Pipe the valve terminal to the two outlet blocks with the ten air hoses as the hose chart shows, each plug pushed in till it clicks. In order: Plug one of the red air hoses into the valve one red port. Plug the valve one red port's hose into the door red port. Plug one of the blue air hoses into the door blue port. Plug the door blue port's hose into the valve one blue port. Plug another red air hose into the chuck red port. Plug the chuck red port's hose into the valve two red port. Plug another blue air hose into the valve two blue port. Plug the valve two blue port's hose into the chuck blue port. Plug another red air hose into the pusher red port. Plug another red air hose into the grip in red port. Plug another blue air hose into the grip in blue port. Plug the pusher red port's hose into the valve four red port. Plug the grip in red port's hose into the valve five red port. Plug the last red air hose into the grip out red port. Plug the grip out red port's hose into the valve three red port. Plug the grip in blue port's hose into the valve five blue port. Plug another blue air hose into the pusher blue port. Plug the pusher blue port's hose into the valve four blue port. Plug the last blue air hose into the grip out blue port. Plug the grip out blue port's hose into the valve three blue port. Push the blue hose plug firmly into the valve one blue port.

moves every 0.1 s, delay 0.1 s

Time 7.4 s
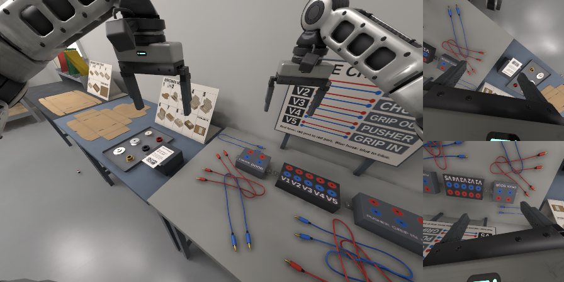C538 R555551343500600500403500523110e584526282 L470540323500600500403500524110e411517308 E513539

B516499430
B515499434
B514499438
B513499443
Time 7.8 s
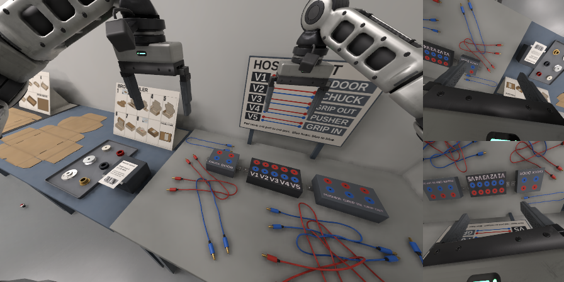C538 R555551343500600500403500523110e584526282 L470540323500600500403500524110e411517307 E513539

B512500449
B510500455
R499499500 L499500500 B509500461
R499499500 L499499499 B508500467
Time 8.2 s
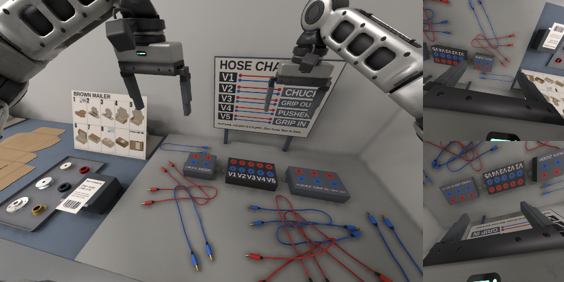C538 R554551343500600500403500523110e582526283 L470540323500600500403500524110e408517304 E513539

B506500473
L499500500 B504500480
B503500488
R498500500 L499500500 B502500495
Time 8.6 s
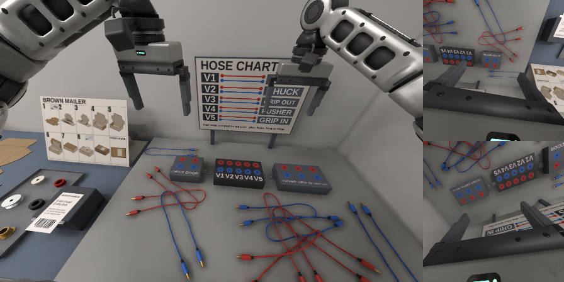C538 R554551343500600500403500523110e582526284 L470540323500600500403500524110e408517304 E513538

hold
hold
hold
hold
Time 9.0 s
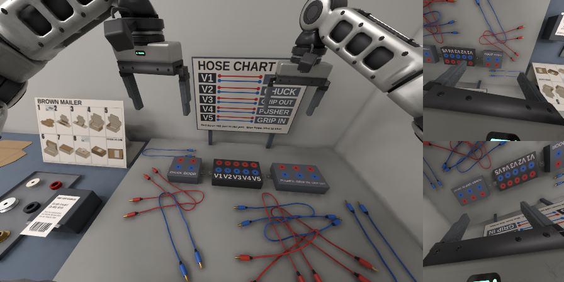C538 R554551343500600500403500523110e582526284 L470540323500600500403500524110e408517304 E513539

hold
E495505
E478525
E454551
E438570
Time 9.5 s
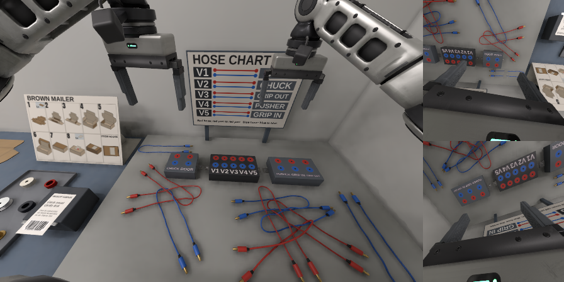C543 R544549348500600500401500516110e577524291 L462538321500600500401500516110e402515297 E509544

E440567
E460545
hold
hold
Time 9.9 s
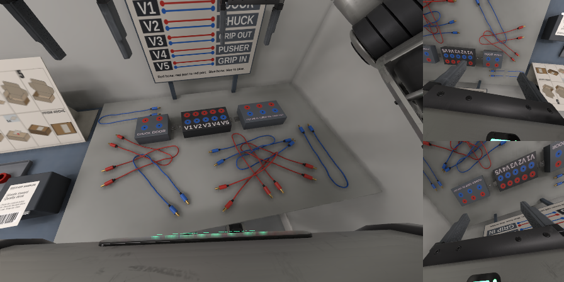C557 R518544358500600500400500495110e562519308 L443533314500600500400500495110e390510279 E497557

hold
hold
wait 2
R506500504503493499460e507497499 L496503504502507500460e497499496
R512500507506486498460e514493497 L492506508504514501460e493497492
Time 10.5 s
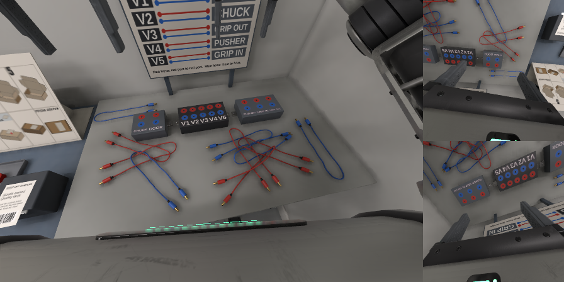C557 R518544358500600501400500493108e562518309 L443533314500600500400500496110e389510277 E497557

R515500507506484497460e517492496 L489507509504517502460e492497490
R514500507506484497460e516491496 L489507509504517502460e493496490
R514500507505484497471e516491495 L489507509504516502464e493496490
R514500506505484496500e515492495 L489508509505516502500e493498490
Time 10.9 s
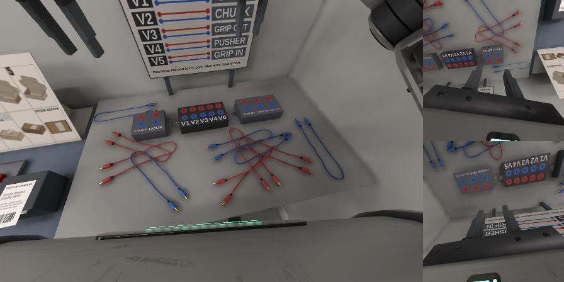C557 R524544361503599510405506469024e570514307 L438536318498600507402497521023e386508273 E497557

R515501506505484496500e514496495 L489508509504517503500e494500493
R514501506505484496500 L489507508504517504500
R513501506505484495500 L489506508504517503500
R513501505504484494500 L489507507504516504500
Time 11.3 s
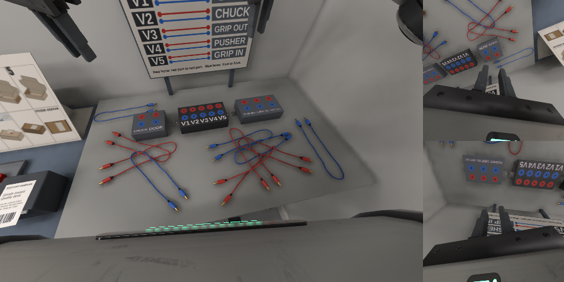C557 R530544364506598519416515447024e576514305 L433539322496599514411490545023e383509270 E497557

R513501504503484494500 L488507506503516504500
R513501504504485494500 L489506506503517504500
R513502503504485494500 L489505506503516505500
R513502502503484494500 L489505506503516506500
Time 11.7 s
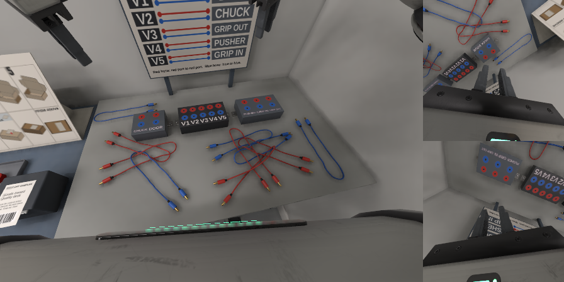C557 R537545366509596528436527428024e581514304 L427542325494598520428482567023e381512268 E497557

R513502501502484494500 L489505506503516505500
R513503501502485493500 L489506505503516505500
R512503501502485493500 L489506505503516506500
R512502501502484493500 L489506505502516506500
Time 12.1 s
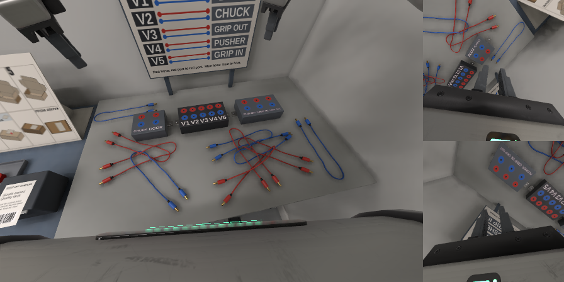C557 R542546367511594532455534417024e586515301 L423544327492596526446474580023e379515265 E497557

R513502501502484493500e513499493 L489505504502516507500
R512503501502485492500e512499493 L489505504502516507500
R511503500501485492500e511499493 L489506504502516507500
R510504499501485492500 L489506503502516507500
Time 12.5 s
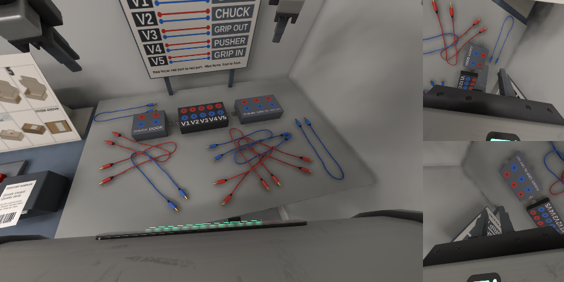C557 R547547367514591538480540411024e591515299 L418547329490595531470467590023e377517262 E497557

R510504499501485492500 L489505503501515507500
R510504498501485492500 L490505503501515507500
R510504498500485492500 L490506503501516507500
R511505498500485492500 L490506503501516507500
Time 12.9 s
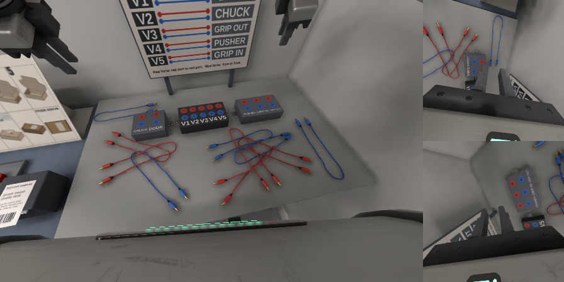C557 R552549366515589543510542410024e596516296 L413550331487592536500463593023e375518258 E497557

R510505497500485492500 L490506503501515508500
R509505497500485492500 L490506503501515508500
R509505497500485492500 L490506502501515508500
R509505496500485492500 L489505502501515508500
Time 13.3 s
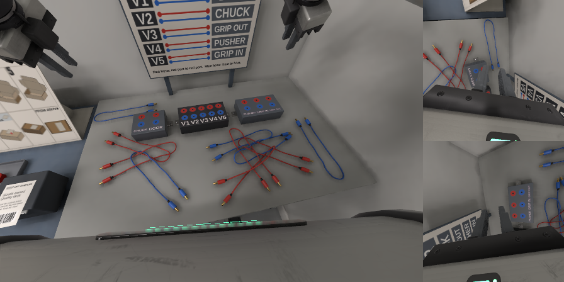C557 R556551365516587547533540414024e601517292 L409552332485591540523464590023e373520255 E497557

R509505495500485491500 L490505501500515508500
R509505494499485491500 L491506501500515508500
R508505495499485492500 L491506501500515509500
R508505495499485492500 L491506501500515509500
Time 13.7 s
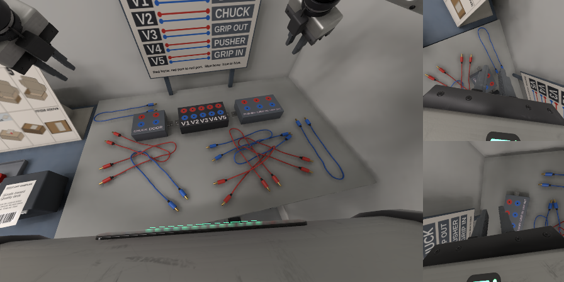C557 R560553363516585550557533425024e605519288 L405555333484588544547468582023e372522251 E497557

R507506494499485491500 L492506501500515509500
R507506494499485491500 L491506501500515509500
R507506494499485492500 L491506501500515509500
R506506493499485492500 L492506501500515509500
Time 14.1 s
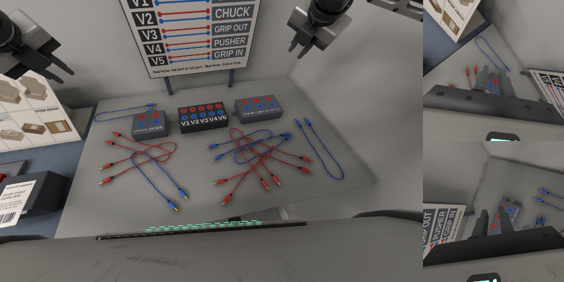C557 R563556361515584552576524440024e609520284 L401557333482586548569476568023e371523248 E497557

R505507492499485491500 L493506500500514509500
R505507492499485491500 L493505500500514509500
R505507492499485492500 L493505500500515509500
R504508491499485492500 L494505500499515509500
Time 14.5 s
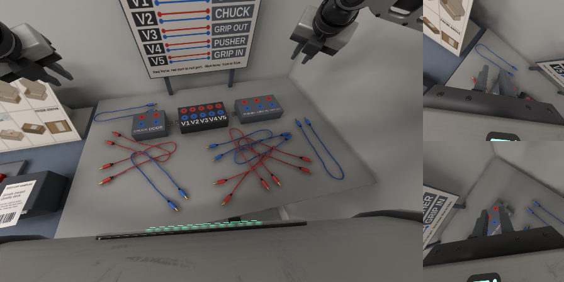C557 R566559357513583555592510462024e613521280 L397560333482583552587489548023e370525244 E497557

R504508490499485492500 L495506499499514509500
R504508491499486492500 L495506499500513509500
R503505494499492495500 L497504500500508505500
hold
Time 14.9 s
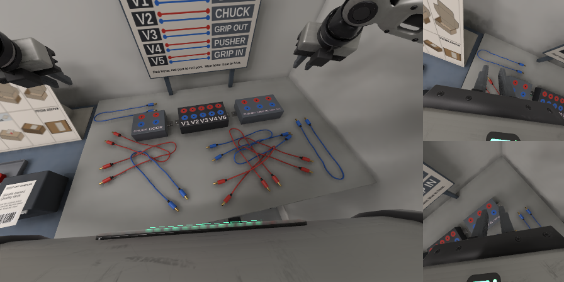C557 R567562353512582556598500480024e616522276 L395562333482582555595500532023e369526241 E497557

L500500500500500500500
hold
L500500500500498500500
L501506499497488499500
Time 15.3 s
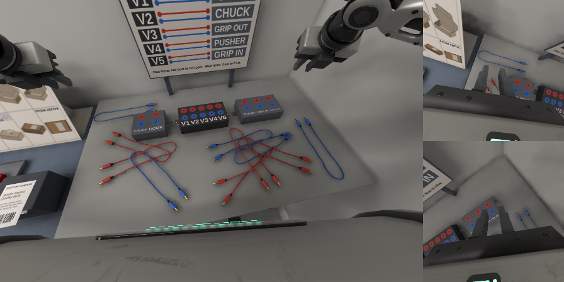C557 R567562353512582556598500480024e616522276 L395562333481582554594500533023e369526242 E497557

L502512497494478497500
R500500501 L502513496493473496500e507494526
L503511495493472495500
L503509495493472494500
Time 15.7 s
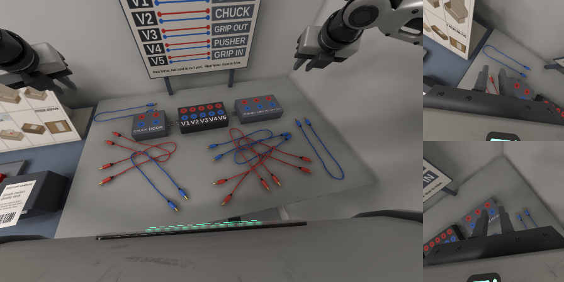C557 R567562353512582556598500480024e616522276 L396567332470587539579500561023e372524252 E497557

L503510494494472494500
L503509495495471494500
L503509496496471493500
L504509496497472492500
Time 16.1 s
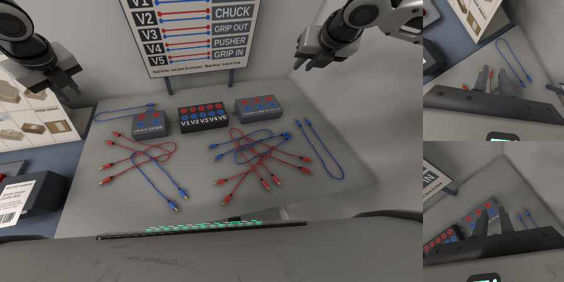C557 R567562353512582556598500480024e616522276 L398571329467593515541500591023e375524261 E497557

L505509496497472492500
L505509496498472491500
L506508497499472491500
L505508497500472492500e501499501
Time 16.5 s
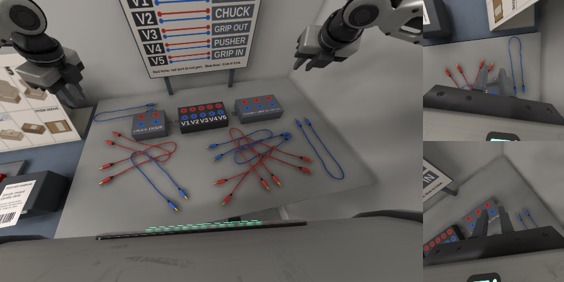C557 R567562353512582556598500480024e616522276 L400575327477597499499500600023e377526265 E497557

L505508498502472492500
L505507499502472492500
L505508499503472492500
L505508499504472492500
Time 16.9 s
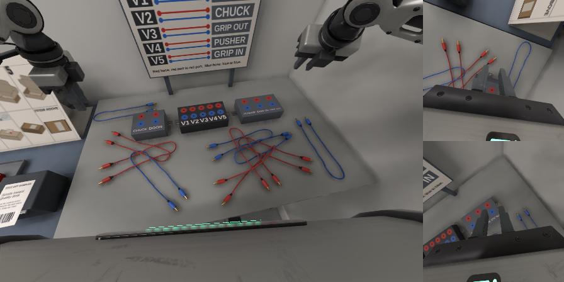C557 R567561353512582556598500480024e616522276 L402578327488599495462500592023e377526264 E497557

L505507499505472493500
L505507500505472493500
L505507501506472494500
L504507501506472495500
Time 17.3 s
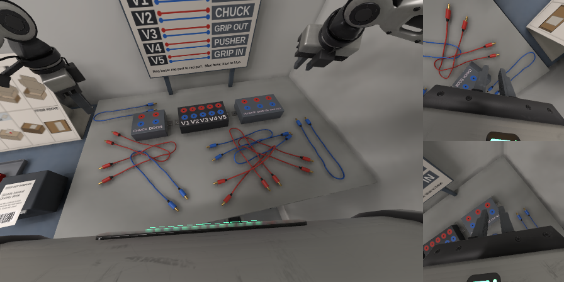C557 R567561353512582556598500480024e616522276 L404582327501600502423500564023e375528260 E497557

L503507501507472495500
L504507501508472496500
L503507502508472497500
L502507503508472498500e496498490
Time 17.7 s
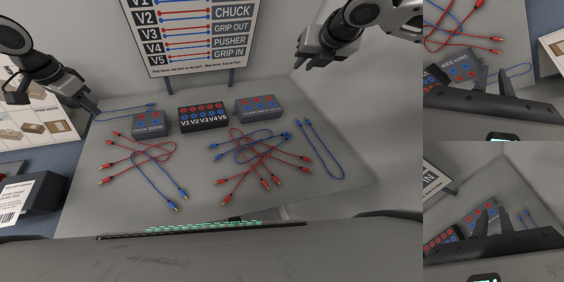C557 R567561353512582556598500480024e616522276 L406584327504599513405500531023e372530254 E497557

L502507502508472499500
L502507502509472500500
L501508501509472500500
L500508501508472501500
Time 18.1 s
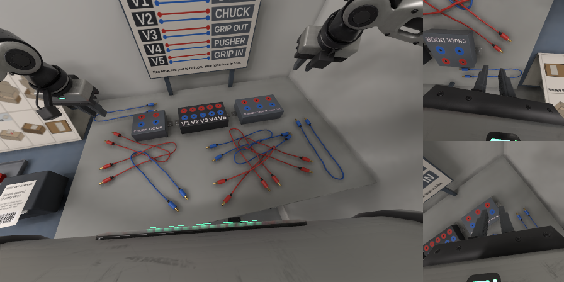C557 R567562353512582556598500480024e616522276 L406588328496597526401499488023e372531252 E497557

L500508501508472502500
L500508500508472503500
L499508499507472504500
L498509498507471505500
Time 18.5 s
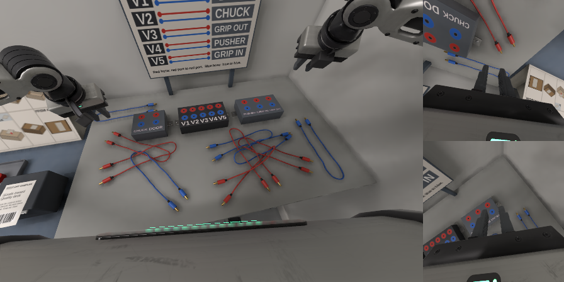C557 R567562353512582556598500480024e616522276 L406591328480592533414500448023e373533255 E497557

L498510499507471506500
L498511499506472506500e511506523
L498512498505473506500
L498513498503480505500
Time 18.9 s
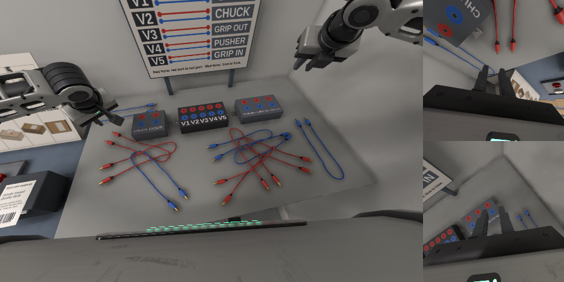C557 R567562353512582556598500480024e616522276 L405596328456586527448500414023e377536264 E497557

L499515499501488503500
L499510499
hold
hold
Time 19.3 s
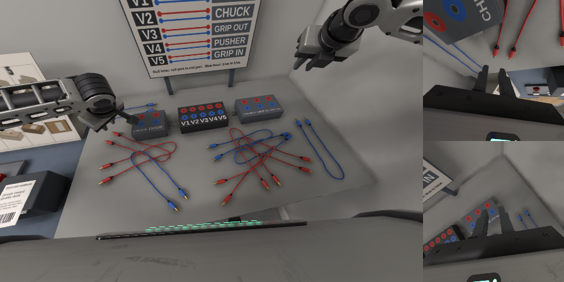C557 R567562353512582556598500480024e616522276 L405601327451584522458500409023e379538267 E497557

L501500500500500500500
hold
L500502500
L499512501501499501500
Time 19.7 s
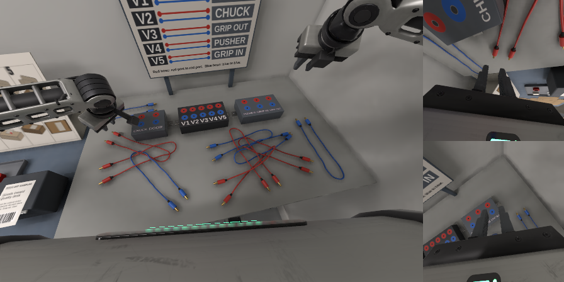C557 R567562353512582556598500480024e616522276 L405601327451584522458500409023e380539267 E497557

L499522501
L500524501500499501500
L500522500500499501500
L500517500
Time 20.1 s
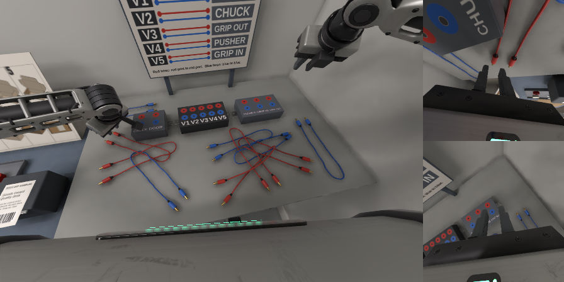C557 R567562353512582556598500480024e616522276 L405609328450583522459500409023e382543269 E497557

L499512499
L500508499
L501504500
L501501501
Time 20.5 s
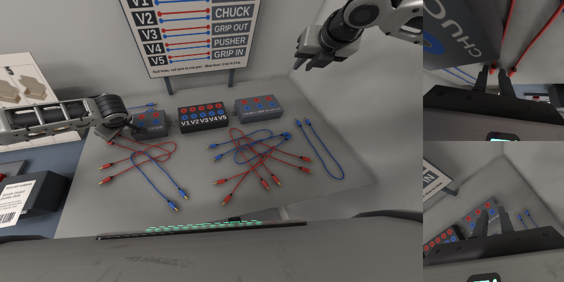C557 R567562353512582556598500480024e616522276 L405615327449583522460500409023e382545269 E497557

hold
hold
L500500500500500500477
hold
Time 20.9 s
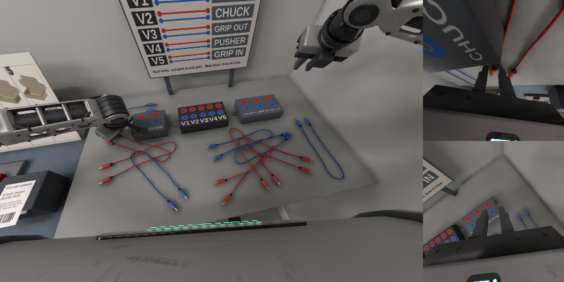C557 R567562353512582556598500480024e616522276 L405615327449583522460500409012e382545269 E497557

hold
hold
L500498500
L500488501500502500500
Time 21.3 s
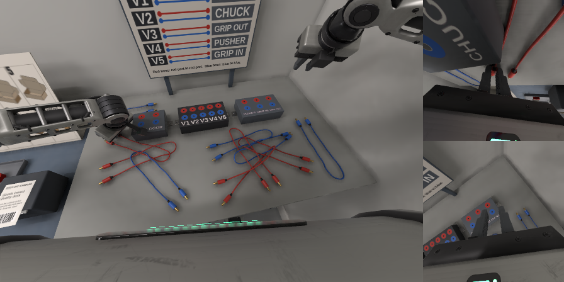C557 R567562353512582556598500480024e616522276 L405614327449583522460500409012e382545269 E497557

L501477501500506500500
L503471502500515499500e489481489
L506471503499524498500
L508474502498527498500
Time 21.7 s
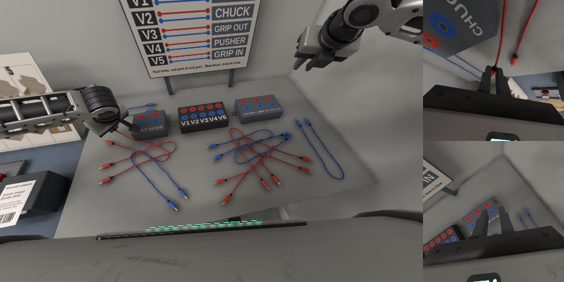C557 R567562353512582556598500480024e616522276 L407602328459584534436500423012e378538265 E497557

L511477502497528497500
L514480504496528497500
L517485505496528498500
L520489505496528498500
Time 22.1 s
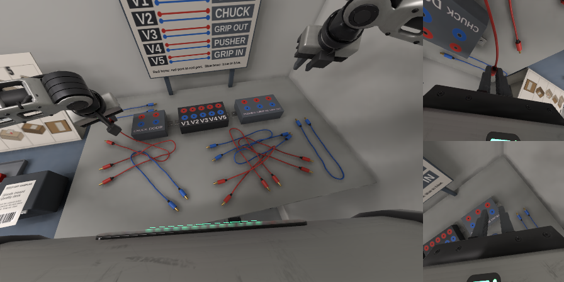C557 R567562353512582556598500480024e616522276 L412594330476587542412499452012e374534258 E497557

L521491504495528498500
L521493502494528498500
L520495502494528498500
L519497502493528499500e502494506
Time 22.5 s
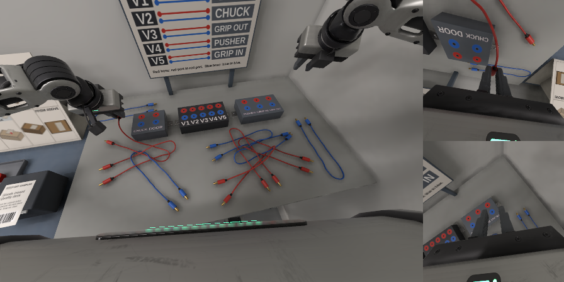C557 R567562353512582556598500480024e616522276 L422591331497591541400500493012e374532257 E497557

L519498501493528501500
L519497500493528502500
L519497500492528502500
L518497501492527503500
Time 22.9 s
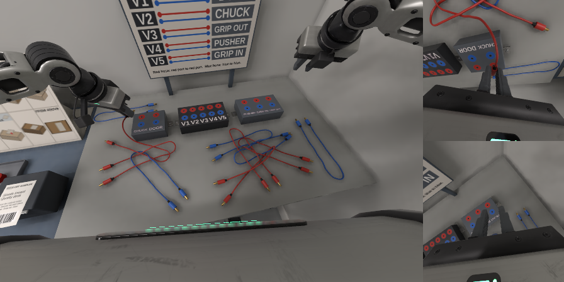C557 R567562353512582556598500480024e616522276 L431590331511596526408500540012e376531263 E497557

L517497502492527504500
L516497501492527505500
L515498500493527506500
L514497500493527507500e517493524
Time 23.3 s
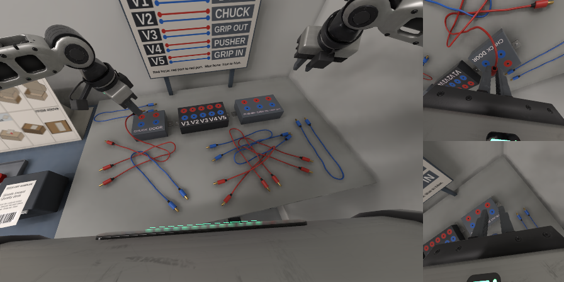C557 R567562353512582556598500480024e616522276 L437589332511599512428500570012e382530272 E497557

L514497500494527508500
L514497500495527510500
L513497501495526510500
L512497502496526511500
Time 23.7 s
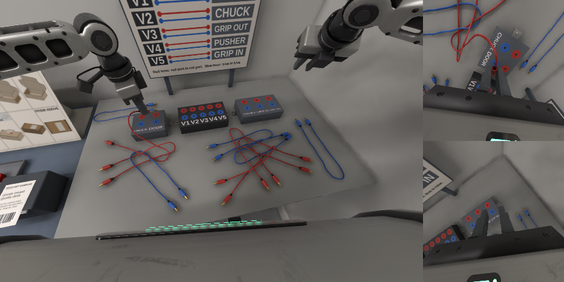C557 R567562353512582556598500480024e616522276 L444587332498600499467500594012e391527283 E497557

L512497502497526512500
L512496503498526512500
L512495504499525512500
L513496504501525513500e522489514
